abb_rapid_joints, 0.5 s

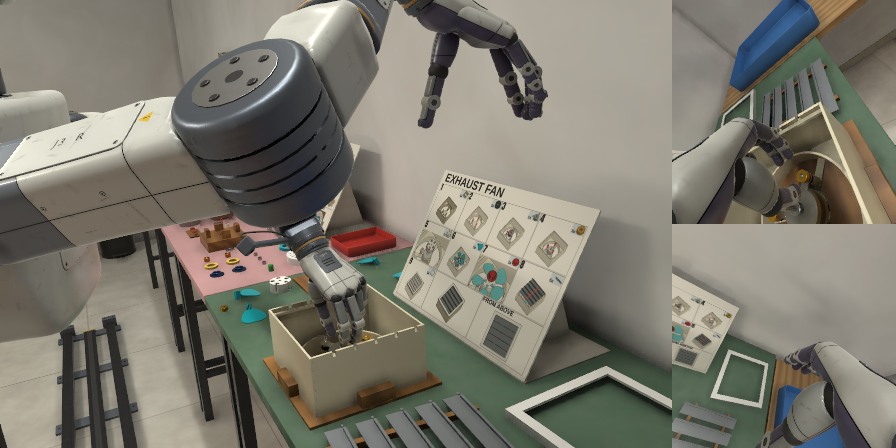R joints 100 29 -66 86 -114 99 -129, 623 -123 1260, 0 0 -100, 100 0 0, 96, tips 15 -12 123, 21 106 124, 4 106 125, -13 107 122, -28 104 102. L joints 83 48 -108 117 58 -34 17, 471 83 898, 9 0 -100, -44 90 -4, 29, tips 15 -25 125, 24 -69 125, 6 -69 125, -10 -40 66, -21 -39 59. Torso joints 731. Base. Camera 353 -762 1346, 14 95 -29, 98 -17 -8
T_ROB_R: MoveAbsJ [100.4,28.8,-65.6,86.5,-114.0,98.5,-129.2], vmax, fine, tool0;
T_ROB_R: g_MoveTo 96.0;
T_ROB_R: Set_thumb [15.0,-12.0,123.1];
T_ROB_R: Set_index [21.1,105.6,124.2];
T_ROB_R: Set_middle [4.0,106.2,125.3];
T_ROB_R: Set_ring [-12.5,106.7,121.6];
T_ROB_R: Set_little [-28.1,104.4,102.2];
T_ROB_L: MoveAbsJ [82.9,48.1,-108.1,116.9,58.2,-33.7,17.3], vmax, fine, tool0;
T_ROB_L: g_MoveTo 29.3;
T_ROB_L: Set_thumb [14.9,-24.8,124.5];
T_ROB_L: Set_index [24.2,-69.2,125.0];
T_ROB_L: Set_middle [6.2,-69.1,125.4];
T_ROB_L: Set_ring [-9.6,-40.1,65.9];
T_ROB_L: Set_little [-21.0,-39.1,59.4];
Set_torso [730.8];
Set_base [0.0,0.0,0.0];

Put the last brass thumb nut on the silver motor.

T_ROB_R: MoveAbsJ [100.3,28.8,-65.6,86.4,-114.0,98.5,-129.2], vmax, fine, tool0;
T_ROB_R: Set_thumb [14.9,-11.9,123.1];
T_ROB_L: MoveAbsJ [91.8,64.5,-111.5,121.8,96.6,-35.5,-31.7], vmax, fine, tool0;
T_ROB_L: g_MoveTo 29.1;
T_ROB_L: Set_thumb [14.8,-25.0,124.5];
T_ROB_L: Set_index [24.2,-69.1,124.9];
T_ROB_L: Set_middle [6.2,-69.8,125.5];
T_ROB_L: Set_ring [-9.7,-40.4,65.1];
T_ROB_L: Set_little [-21.5,-39.3,59.2];
Set_base [0.0,0.1,0.0];
